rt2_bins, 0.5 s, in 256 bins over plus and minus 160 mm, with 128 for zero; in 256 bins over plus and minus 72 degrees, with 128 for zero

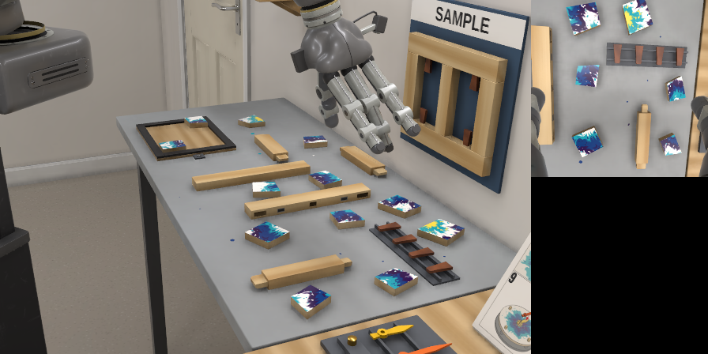R 339 -455 1022, 16 -28 -95, -64 -76 11, 152, tips 0 -90 176, 30 123 158, 0 88 178, -30 123 158. Base. Camera -577 -792 1355, 80 44 -40, 48 -88 0

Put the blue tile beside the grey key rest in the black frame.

0 149 146 49 137 127 119 61 128 138 128 128 128 128 128 113 128 128 128 128 128 128 128
